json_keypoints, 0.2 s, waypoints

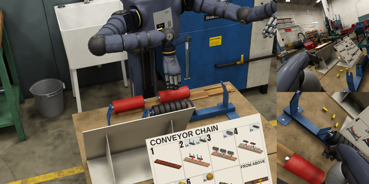R 430 -198 144, -34 13 -93, 87 -33 -37, 82, tips 15 -2 124, 21 95 125, 4 95 125, -12 96 122, -27 97 106. L 655 161 336, -9 -62 -78, -50 71 -50, 96, tips 15 12 123, 21 -106 124, 4 -106 125, -13 -107 122, -28 -104 102. Camera 1650 -1204 1079, -71 47 -53, 58 81 -7
{"right": {"points": [471.2, -213.2, 256.1, 385.4, -181.2, 163.2, 474.5, -214.6, 125.8], "thumb": [14.9, -2.1, 124.1], "index": [21.3, 95.3, 125.0], "middle": [3.8, 95.1, 125.0], "ring": [-12.4, 95.7, 121.9], "little": [-27.5, 96.9, 106.1]}, "left": {"points": [666.1, 235.3, 429.6, 626.0, 202.1, 306.9, 683.8, 120.0, 365.1], "thumb": [15.0, 12.0, 123.1], "index": [21.1, -105.7, 124.2], "middle": [4.0, -106.2, 125.3], "ring": [-12.5, -106.9, 121.5], "little": [-28.1, -104.4, 102.2]}}

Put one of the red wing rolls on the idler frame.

{"right": {"points": [468.0, -202.6, 237.2, 383.8, -172.1, 142.0, 475.3, -205.2, 106.8], "thumb": [15.0, -2.3, 124.0], "index": [21.3, 95.7, 125.0], "ring": [-12.5, 96.0, 122.0], "little": [-27.4, 97.2, 106.3]}, "left": {"points": [666.0, 235.4, 429.5, 626.2, 202.1, 306.7, 684.2, 120.2, 364.9]}}
